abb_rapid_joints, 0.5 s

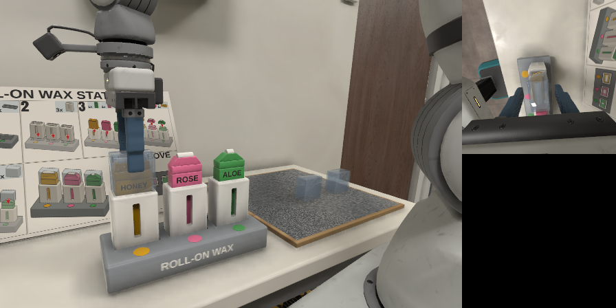R joints -26 9 124 0 46 -55, 419 173 169, 1 0 -100, 99 -16 1, 56. Torso joints 480. Camera 27 303 261, 76 -61 -21, -62 -78 3
MoveAbsJ [-25.9,9.3,124.1,-0.4,46.3,-54.8], vmax, fine, tool0;
g_MoveTo 55.7;
Set_torso [479.6];

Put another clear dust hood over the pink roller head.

MoveAbsJ [-20.8,3.7,123.3,-0.3,52.7,-59.9], vmax, fine, tool0;
